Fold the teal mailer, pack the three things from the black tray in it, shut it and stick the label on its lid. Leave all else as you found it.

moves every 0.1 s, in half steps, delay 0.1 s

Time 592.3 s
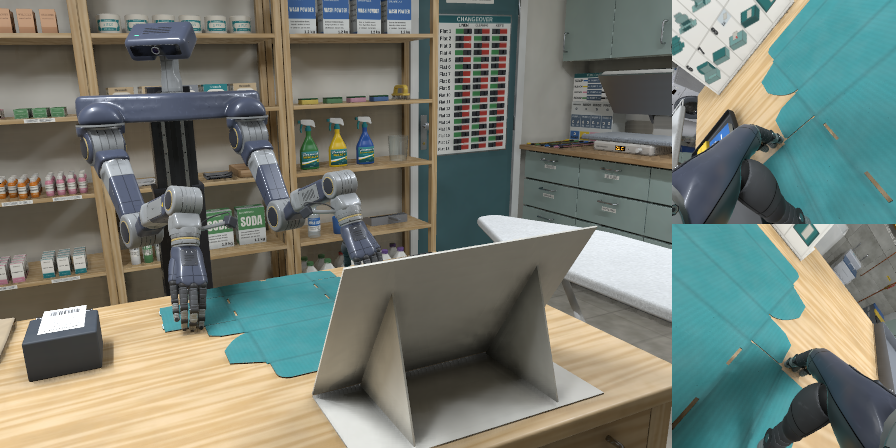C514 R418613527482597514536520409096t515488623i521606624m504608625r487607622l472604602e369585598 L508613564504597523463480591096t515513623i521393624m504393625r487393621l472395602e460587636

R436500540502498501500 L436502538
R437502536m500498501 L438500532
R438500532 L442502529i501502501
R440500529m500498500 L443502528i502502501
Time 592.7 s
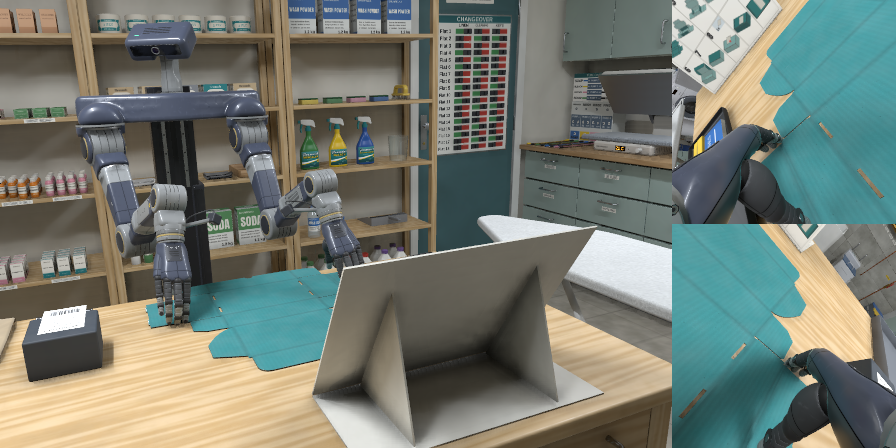C514 R406613535481597514537520409096t515488623i521606624m505607625r487607622l472604602e362594604 L496613571504597523463480591096t515513623i520392623m504393625r487393621l472395602e453595642

R440502529 L442500529
R440502529 L440500529i502503501
R440500531 L440502531
R444500530m499499500 L442502529
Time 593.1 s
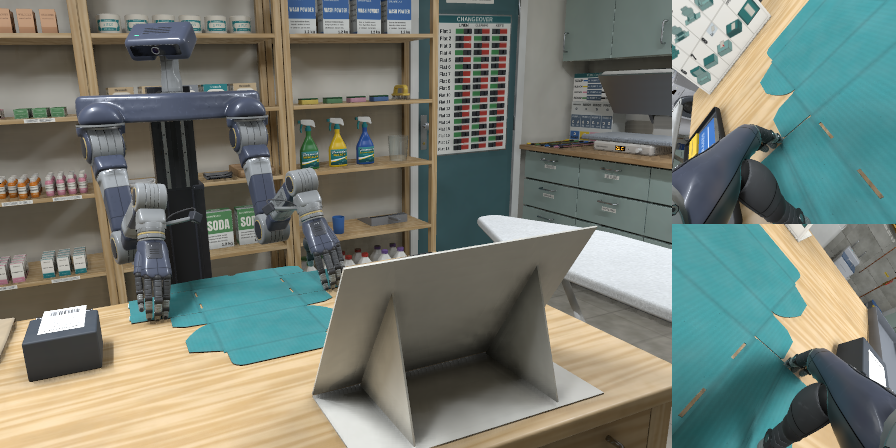C514 R394613541481597514537520409096t515488623i521606624m505606625r487607622l472604602e355599610 L484613577504597523463480591096t515513622i521393624m504393625r487393621l472395602e447600648

R460500521 L454502523
R474500511m499500500 L473502516
L488502508
R497500503m500501500 Li502502501
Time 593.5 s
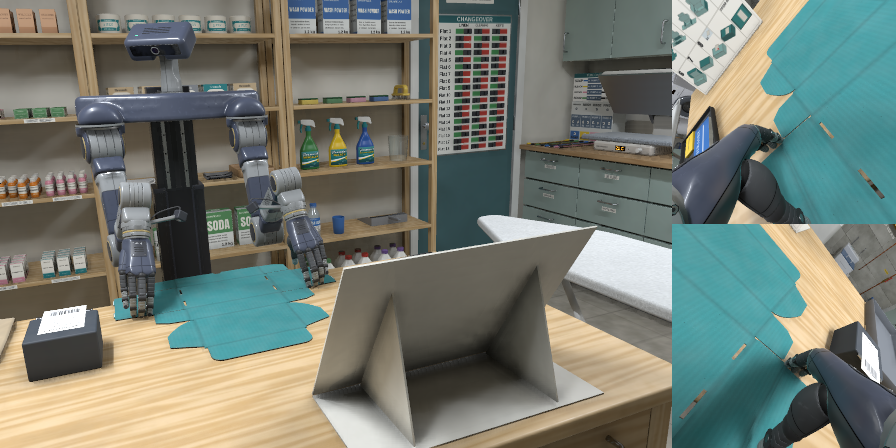C514 R385613545481597514537521410096t515488623i521606624m504605625r487607622l472604602e351602614 L474613582504597523463480591096t515513622i521394624m504393625r487393621l472395602e443603652

hold
Rm500501500
hold
Ri500499500
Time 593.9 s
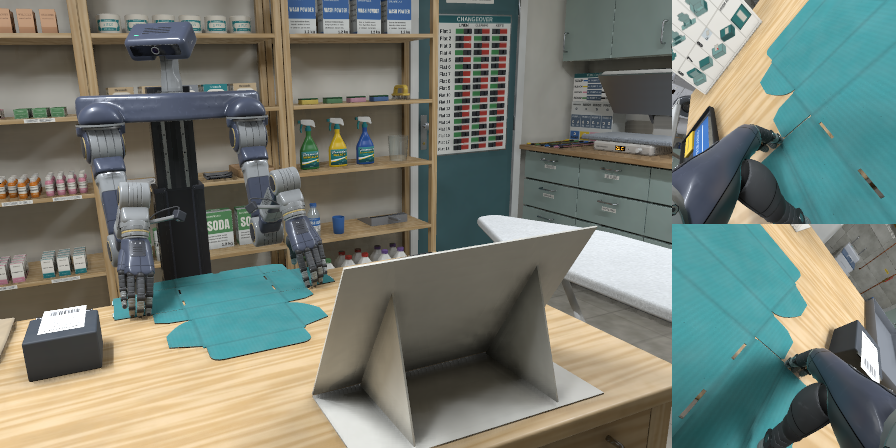C514 R384613546481597514537521410096t515488623i521606624m504606625r487607622l472604602e350602614 L474613582504597523462480590096t515513623i521394624m504393625r487393621l472395602e443603652

Rm501501500
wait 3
Rm500502501
hold
Ri500501500
R498502501
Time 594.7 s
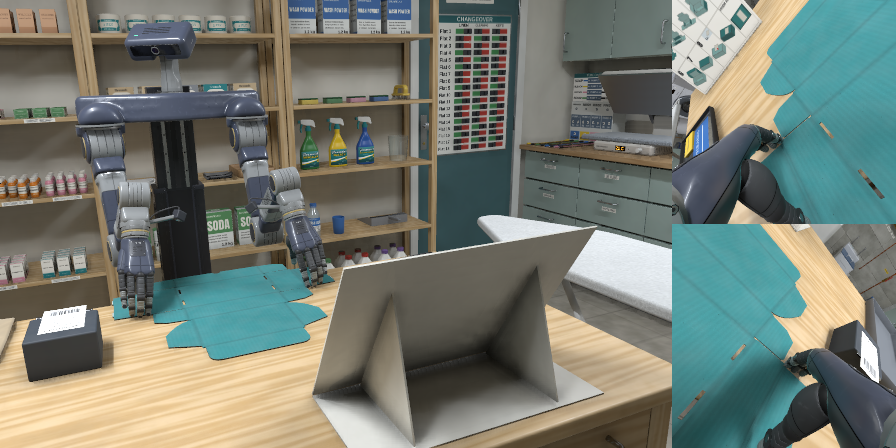C514 R384612546481597514537521409096t515488623i521605624m504606626r487607622l472604602e350602614 L474613582504597523462480590096t515513623i521394624m504393625r487393621l472395602e443603652

Rm501502499
hold
R498494501 L498492501t500487502i501507502m500507500r500506500l500505503
R500470500500498500500 L496466501t500482502i500512501m500512500r500512500l500509505
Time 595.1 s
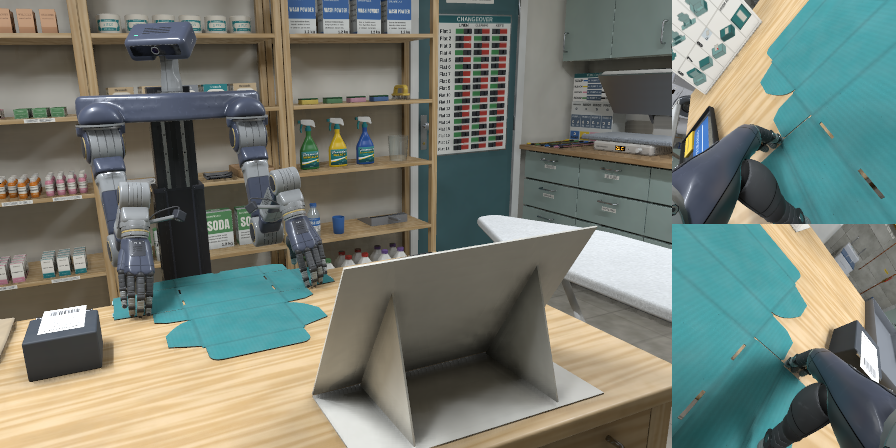C514 R384612545481597514537521409096t515488623i521606624m504606626r487607622l472604602e350602614 L474613582504597523463480590096t515513623i521394624m504393625r487393621l472395602e443603652

R507452502499492498500 L495440504496502501500t500483501m500512500r500513500
R521456509498480494500m499499500 L494430508486506502500t500488500i499510499m500512500r500513500l501510504
R533470516500470492500 L488438516476510504500t500495500i500510500m500512500r500511500l501510503
R543486521500466492500 L474454528471512506500t500493500i500504500m500502500r500506500l500506502
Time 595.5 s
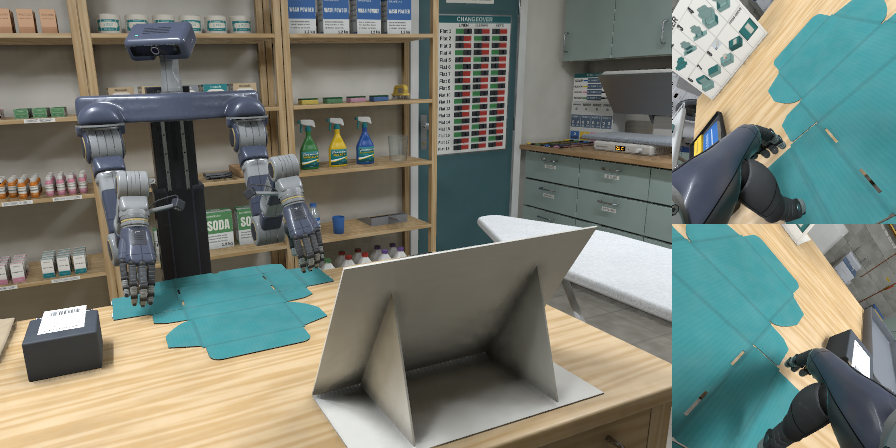C514 R387605546482598513544520412096t515488623i521606624m505608625r487607622l472604602e353600610 L473602583503598519465483592072t515494624i521407625m504407625r487407621l472405607e445601649

R548498524498466492500 L461472538469512507500t500498500i500502500m500501500l500504501
R550504523498468492500 L452490544468514505500t500495500i500502500m500501500r500502500
R548504524500468492500 L448502545468514505500t500489499i500507500m500505500
R551502525500468492500 L448504544469512507500t500483498i500509500m500506499
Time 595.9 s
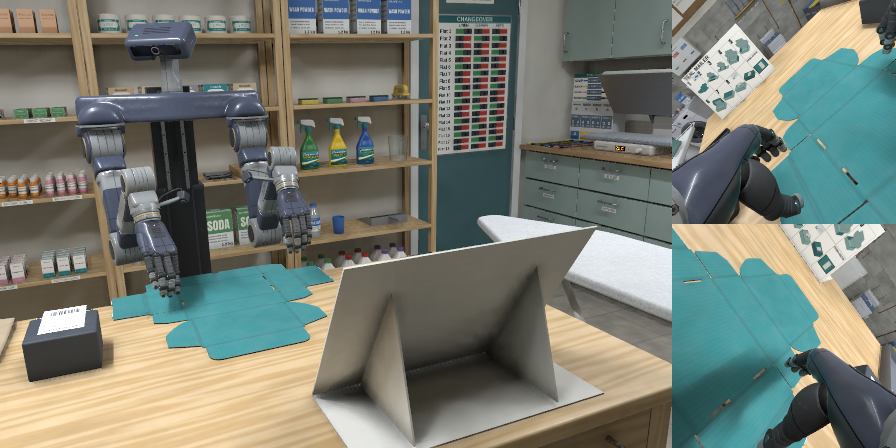C514 R397604550485599507566516426096t515488623i521606624m504607625r487607622l472604602e354600611 L465596589500600495474505597062t515489624i521413625m504412625r488413621l473412609e440606659

R553502525499468490500 L450506543469512507500t500504500i500501500m500502500
R553504525499466490500 L448508545469514507500
R550504523499466490500 L448510545467514507500i500496500
R552504523497468490500 L448508545466514505500
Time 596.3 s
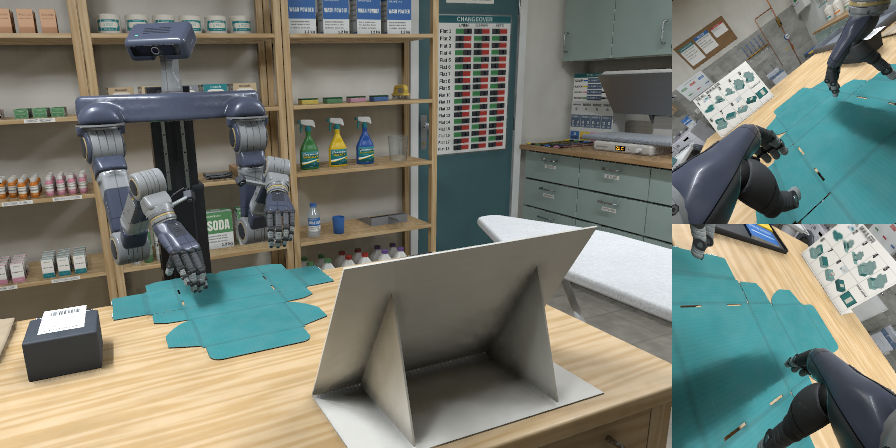C514 R409605555490599504583511446096t515488623i521606624m504607625r487607622l472604602e355600611 L453597597494596471483527595053t515485624i521417625m504416625r488415621l473413609e428609685

R547510520498468492500 L448506545468514505500
R535526515500468492500 L450506543469514507500t500501500
R521538509499468490500 L449510541467514507500
R507538504499468490500 L450514543467514507500
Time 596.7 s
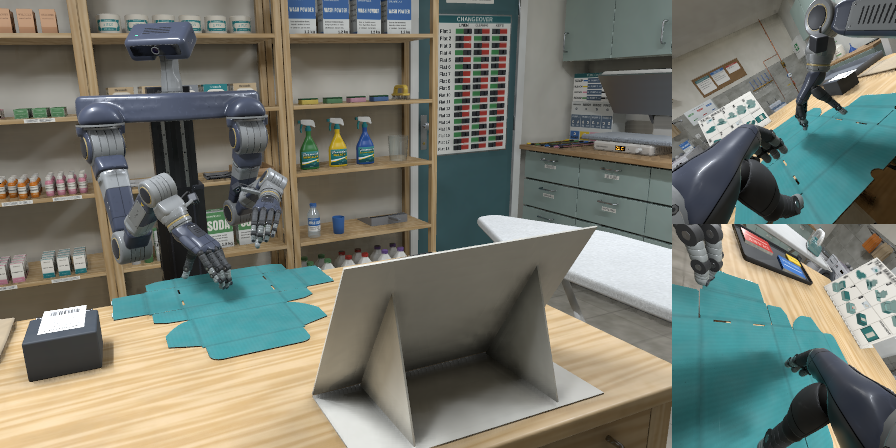C514 R419608560495600501595505468096t515488623i521606624m504607625r487607622l472604602e356600611 L442598606487585450492550586059t515490624i521416625m504416625r488415621l473413609e411598714

R500532500498472492500 L457524539469512507500
R498526501499486496500 L467542530474510505500
R499522502 L478556518482506503500
R498520501 L490558507
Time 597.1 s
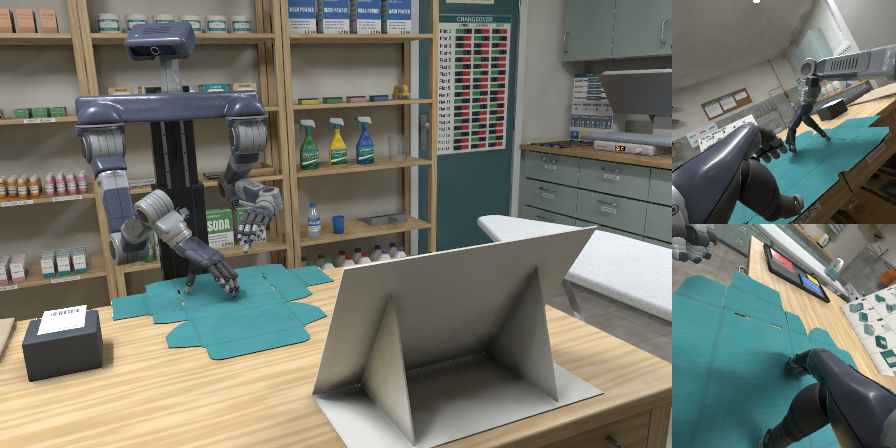C514 R421615560500600500599500487096t515488623i521606624m504606625r487607622l472604602e353601612 L432603613478571433496568574060t515491624i521416625m504416625r488415621l473413609e405582731

R498522501 L500554492
L510540470
L515526463500502500500
L510512476
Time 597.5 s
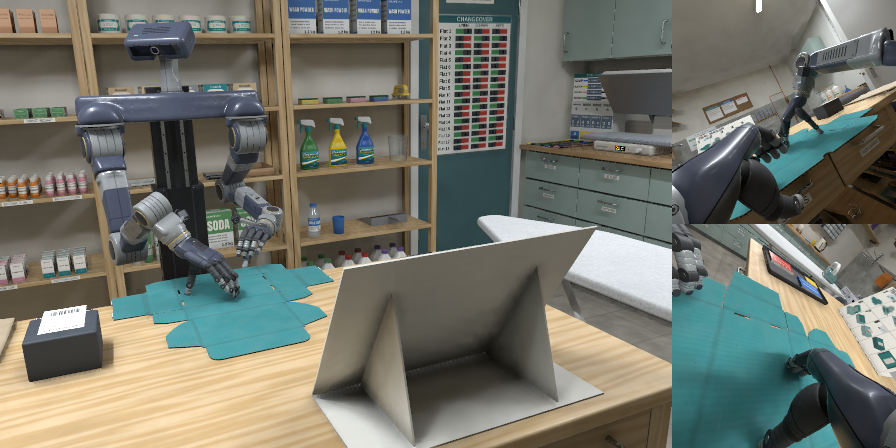C514 R421615560503600499599497486096t515487623i521606624m504606624r487607622l472604602e353602613 L432614612477568431497571571060t515491624i521416625m504416625r488415621l473413609e405586728

Rm500501502
Rt500502501
Rm500502502
hold
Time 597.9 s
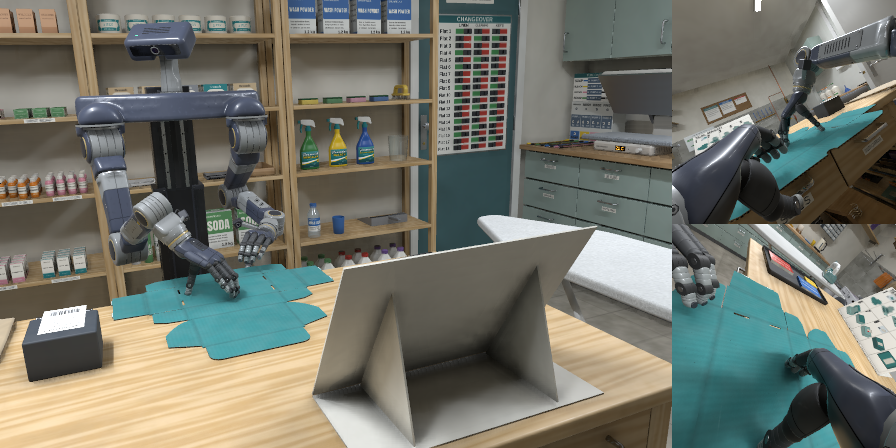C514 R421615560503600499599497486096t515487623i521606624m504605625r487607622l472604602e353602613 L433615609477568431497571571060t515491624i521416625m504416625r488415621l473413609e407589725

hold
Rm499502501 L503502497
hold
Rt499502501
hold
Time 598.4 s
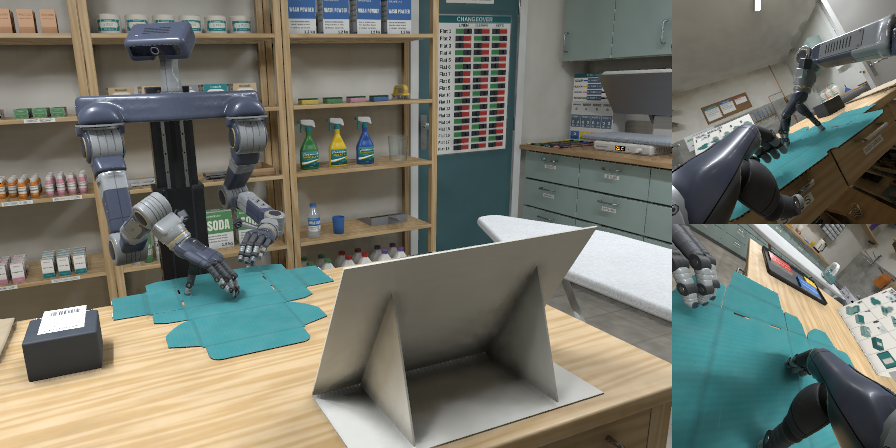C514 R421615559503600499599497486096t515487623i521606624m505606625r487607622l472604602e352602613 L433615609477569431497571571060t515491624i521416625m504416625r488415621l473413609e407589725

Rm499503501
Rt500503501 L501500498
L501500475500498500500
L502498446
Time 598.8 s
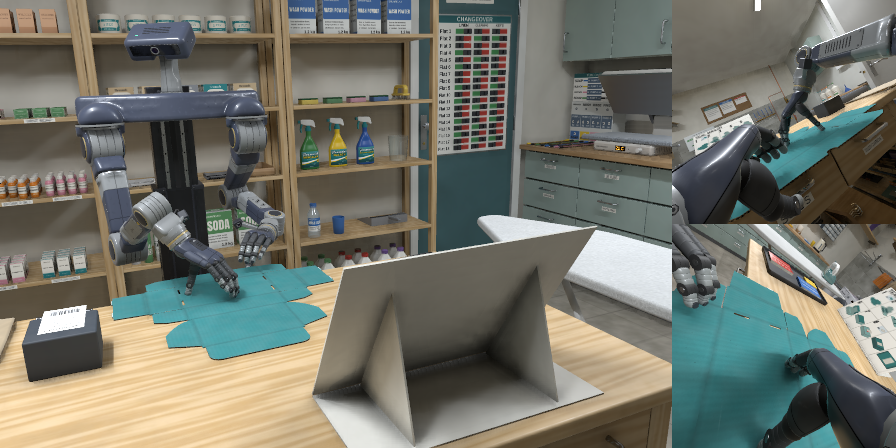C514 R421615560503600499599497486096t515487623i521606624m504606625r487607622l472604602e353602613 L433615609477569431497571571060t515491624i521416625m504416625r488415621l473413609e407589725

Rm499503501 L503482451505500503500
L502464477510504506500
L502454485514506506500
Rm499499501 L503454481517506508500t500496500
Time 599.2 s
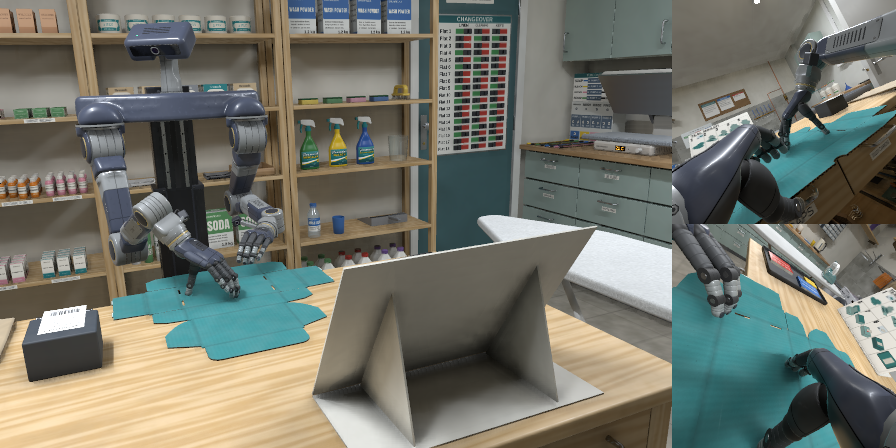C514 R421615559503600499599497486096t515488623i521606624m504609625r487607622l472604602e353602613 L434612601475571434496568574064t515494624i521416625m504416625r488415621l473413609e413594721

Rm500499501 L509458473519506509500t500494501
R497522503504498505500m500498501 L513460463522506511500t500492501
Rm501497501 L518468453524506510500t500491501
L522478446525506510500t501489500
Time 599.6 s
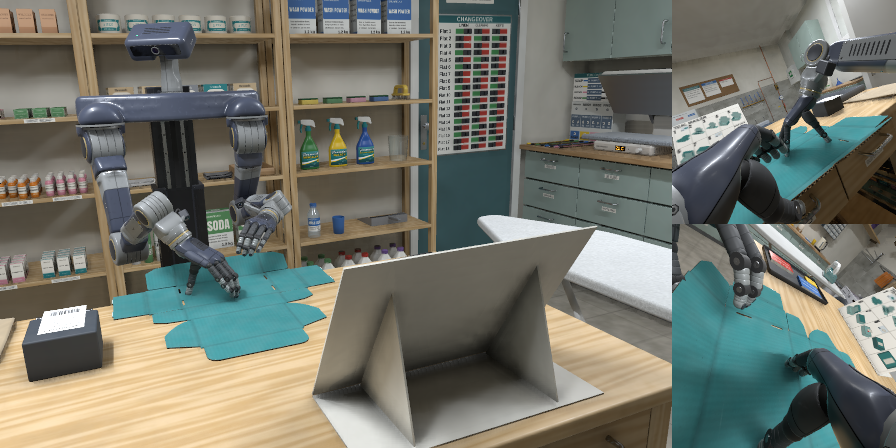C514 R421615560502600499599498487096t515488623i521606624m502609626r487607622l472604602e353601613 L435603596467577445496556582066t515497624i521416625m504416625r488415621l473413609e419602709

Rm502496500 L525490441524504512500
Rm503495501 L525500439524504512500t500489500
L523512442522504511500t499489500
Rm503494501 L520520451519504509500t498490500
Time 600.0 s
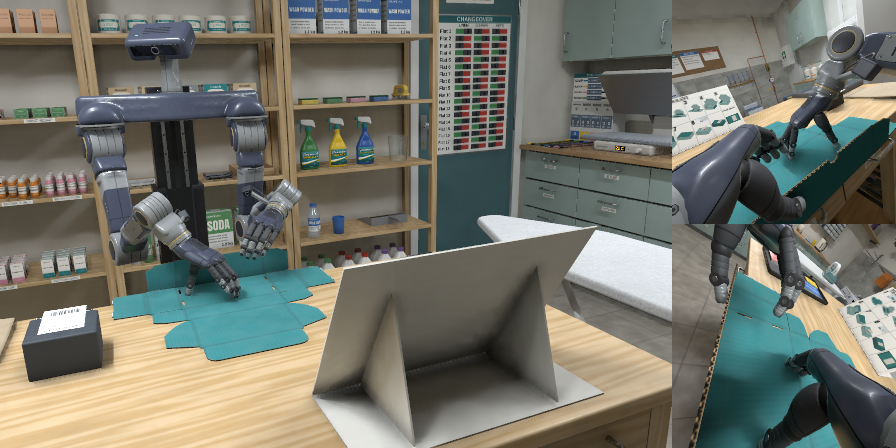C514 R421615559502600499599497487096t515488623i521606624m502610624r487607622l472604602e353602613 L440601585458582462495540592062t517493624i521416625m504416625r488415621l473413609e428609684

Rm503493502 L512512497512506513500t498490500
L503496549503506520500
Rm503492502 L508496566501500518500t497494500
L519504555501494512500t496498500
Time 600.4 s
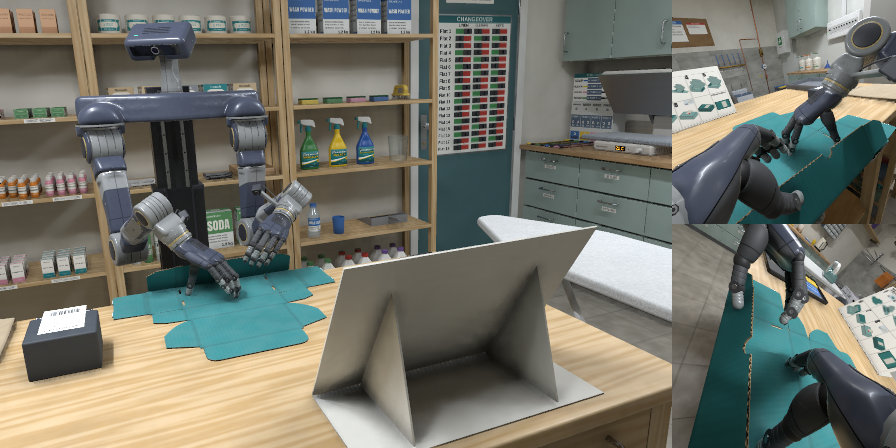C514 R421615559502600499599498486096t516487623i521606624m504609624r487607622l472604602e353601613 L442603584448580471495530595055t517485625i521416625m504416625r488415621l473413609e430609677

Rt498503500m503491502 L523510546503492510500t497500500
L526512543505490509500t498502500
Rt498503501m503490503 L533512537503490510500t499503500
L541510528501490510500t500504500
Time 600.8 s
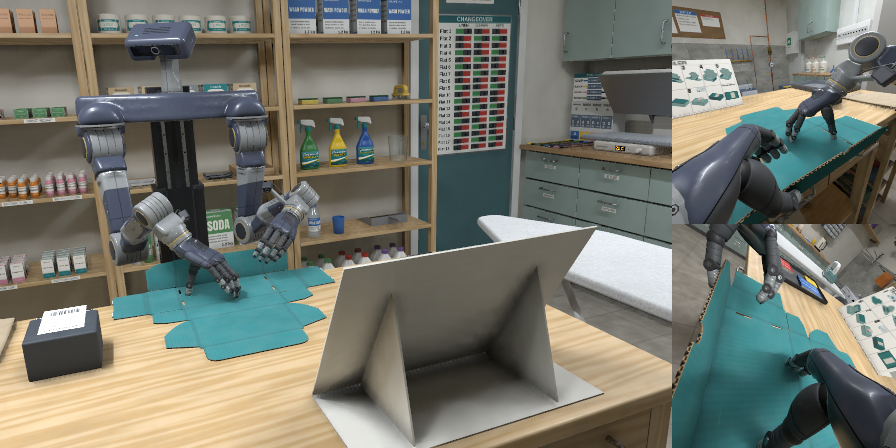C514 R421615559502600499599497486096t516487622i521606624m504609624r487607622l472604602e353602613 L447604595443576469486528595054t514485625i521416625m504416625r488415621l473413609e427609684

Rm503489503 L548510522500488508500t501504500
Rt498504501 L551508519500488508500t501505500i500499500m500499500r500499500l500499500
Rm503489503 L541500497500492508500t501512500i500490500m500491500r500491500l500492498
Rm503488503 L525490470500494506500t501512500m500490500r500490500l500491497
